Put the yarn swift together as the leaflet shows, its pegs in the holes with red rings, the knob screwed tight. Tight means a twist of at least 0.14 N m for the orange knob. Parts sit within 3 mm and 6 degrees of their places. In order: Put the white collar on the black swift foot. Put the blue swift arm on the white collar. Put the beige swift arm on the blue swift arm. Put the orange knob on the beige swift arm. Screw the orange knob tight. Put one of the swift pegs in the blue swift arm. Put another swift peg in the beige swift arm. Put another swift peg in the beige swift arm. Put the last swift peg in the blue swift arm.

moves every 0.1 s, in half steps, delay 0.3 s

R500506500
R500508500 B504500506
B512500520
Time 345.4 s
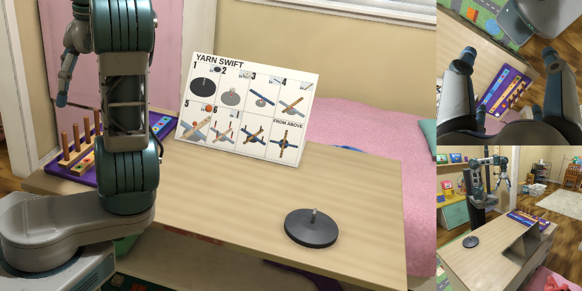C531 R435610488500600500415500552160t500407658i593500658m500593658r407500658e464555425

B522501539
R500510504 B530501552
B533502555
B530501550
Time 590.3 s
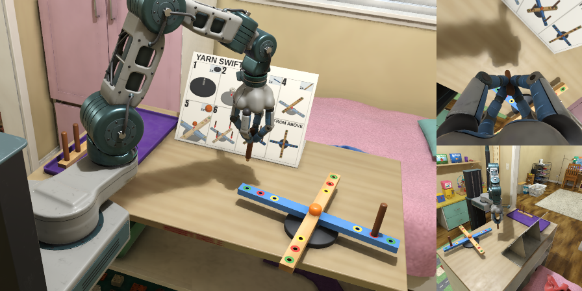C531 R535652516506600505589497455011t500485657i516500657m500514658r486500657e474561479

R601508481502522498500i480499489m503482490r516499491
R602512485502522498500t501511494i480499488m503482490r516499491
R602514487500522498500t501511495i481499489m503482490r515499491
R590516490500518498500t501511495i481499489m503482490r515499491
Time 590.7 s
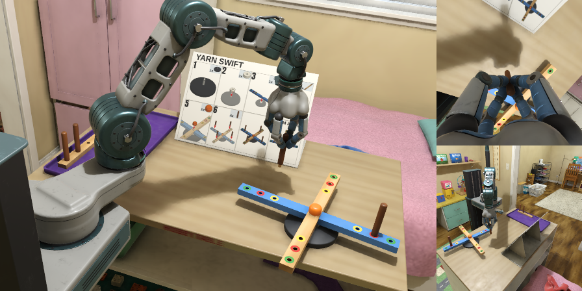C531 R558651511507600504580497439010t500485657i516500657m500514658r487500656e490568479

R576516492500516498500t501511495i481499489m503482490r515499491
R560520492502512498500t501511494i480499489m503482490r515499491
R546522493502508498500t501511494i480499489m503482490r515499491
R530520495500506498500i480499489m503482491r515499492
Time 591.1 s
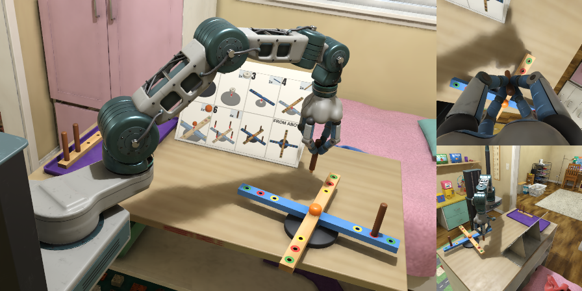C531 R579652508508600503569497428010t500485657i516500657m500514658r487500656e507580478

R518516498t501509495i483499490m503485492r512499493
R508512500t501507497i486499492m503488494r509499495
Ri486499492m503487493r509499495
Rt501508497i484499492m503487494r509499496
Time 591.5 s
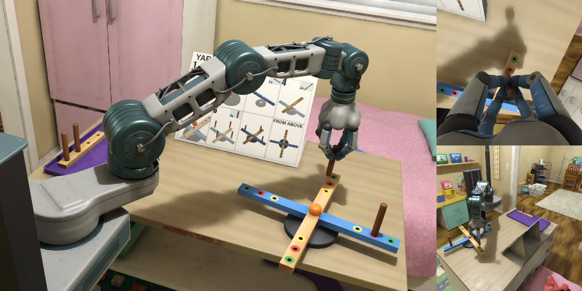C531 R589655506508600502564497423010t500485657i516500657m500514658r487500656e517590478

R500508500t501508496i484499492m503487494r509499495
Rt501508496i484499492m503488494r510499495
Rt501508496i484499491m503487493r510499495
Rt501508496i484499491m503487493r510499495
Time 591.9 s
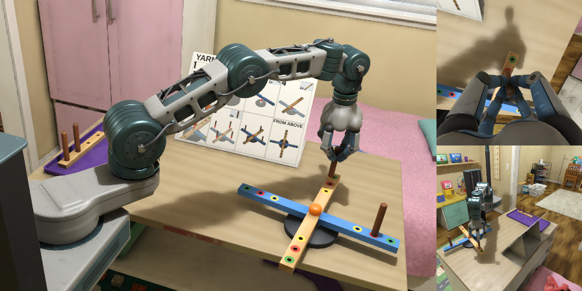C531 R590656506509600502563496423011t500485657i516500657m500514658r486500656e517591478

R502510498t501508496i484499491m503487493r510499495
R502512498498500502500t501508496i484499491m503487493r510499495
R502514498t501508496i484499491m503487493r510499495
R502514498t501508496i484499491m503487493r510499495
Rt501508496i484499491m503487493r509499495
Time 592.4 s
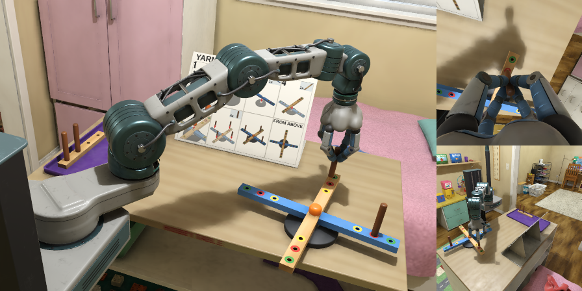C531 R590656506509600502563496423010t500485657i516500657m500514658r486500656e518591477

Rt501508496i484499491m503487493r510499495
Ri484499491m503487493r510499495
R500508500t501509496i483499491m503486493r511499494
Rt501509496i483499491m503486493r511499494
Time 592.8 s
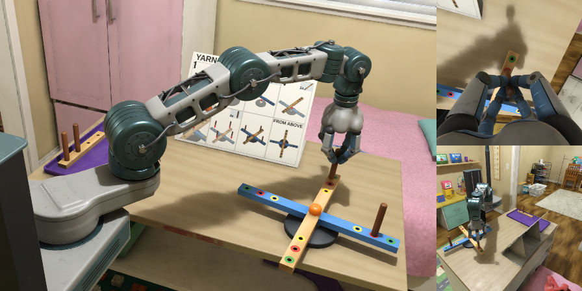C531 R591657505508600501563496423010t500485657i516500657m500514658r486500656e519593478

Ri483499490m503485492r511499494
Rt501509495i482499490m503485492r512499494
R500510498t501509495i482499490m503485492r512499494
R500512496500500498500t501509495i482499490m503485492r512499494
R500512498t501509496i482499490m503485492r511499494
R498512500t501509496i482499490m503485492r511499494
R500512500t501509496i482499490m503485492r511499494
